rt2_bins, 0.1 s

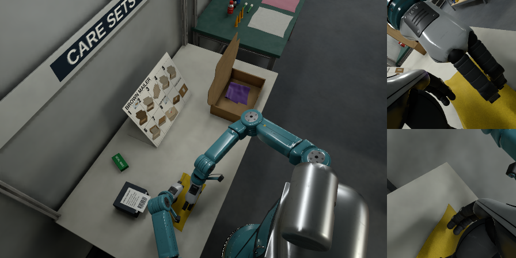R 471 -10 52, 10 -1 -99, 6 100 0, 55, tips 15 12 124, 21 82 125, 4 82 125. L 548 4 52, 10 -1 -100, 7 100 0, 55, tips 15 -12 124, 21 -82 125, 4 -82 125. Base. Camera 325 299 1228, 22 -48 -85, -91 -42 0

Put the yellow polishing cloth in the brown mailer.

0 129 130 121 128 128 128 110 128 128 128 128 128 128 128 128 128 128 125 121 128 128 128 109 128 128 128 128 128 128 128 128 128 128 128 128
